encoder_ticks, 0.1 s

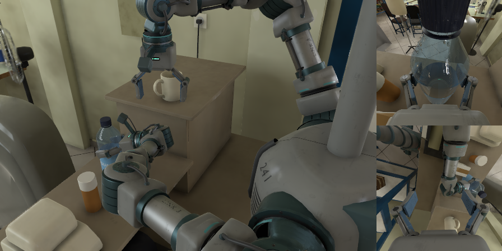R joints 151 18 -121 93 -35 86 126, 398 -63 572, 0 0 -100, 94 34 0, 96. L joints 85 -10 -105 64 20 -81 102, 670 -106 311, 92 18 -35, 19 -98 0, 76. Torso joints 455. Base. Camera 0 489 901, 43 -74 -51, -87 -50 -1
3763,2254,672,3108,1651,3029,3485,96,3017,1933,856,2772,2275,1127,3212,76,455,0,0,2048

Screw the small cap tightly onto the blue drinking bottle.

3764,2255,672,3108,1651,3029,3485,96,3017,1932,857,2773,2276,1126,3211,96,455,0,0,2048
